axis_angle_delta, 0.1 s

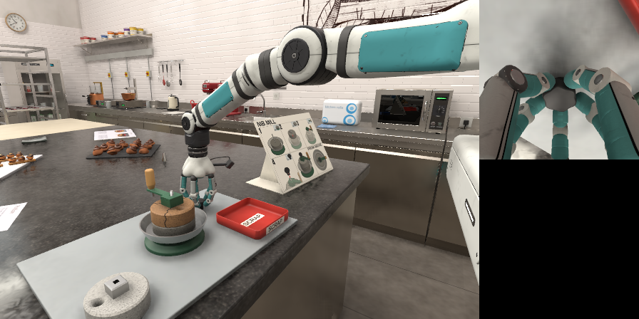R 772 -171 46, 0 0 -100, 26 97 0, 30, tips 0 -21 147, 21 -7 148, 14 19 149, -13 20 149, -22 -5 149. Camera 229 457 411, 51 -82 -27, -85 -53 -1

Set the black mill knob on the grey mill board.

position: 0.0 0.0 -0.2; gripper: 1.5; thumb: 0.0 1.5 -0.9; index: -1.2 0.2 -0.5; middle: -0.8 -1.3 -0.7; ring: 0.8 -1.2 -0.7; little: 0.8 0.2 -0.3
